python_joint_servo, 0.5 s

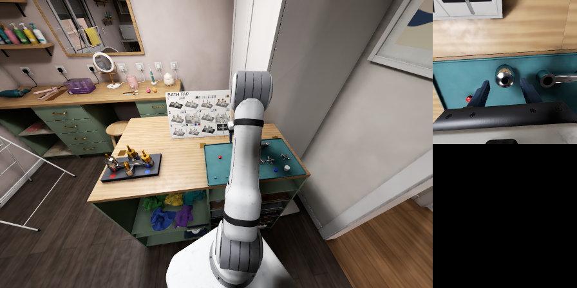R joints 37 34 94 0 52 -15, 511 -343 74, -1 0 -100, -37 -93 0, 62. Torso joints 480. Base. Head -31 43. Camera -5 107 657, 63 -38 -68, -51 -86 0
arm.servo_j([0.649, 0.598, 1.649, -0.007, 0.905, -0.267])
arm.gripper.move(0.062)
torso.move(0.480)
base.move(0.000, 0.000, 0.000)
head.move(-0.539, 0.745)

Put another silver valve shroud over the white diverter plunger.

arm.servo_j([0.649, 0.659, 1.672, -0.008, 0.821, -0.266])
head.move(-0.537, 0.745)
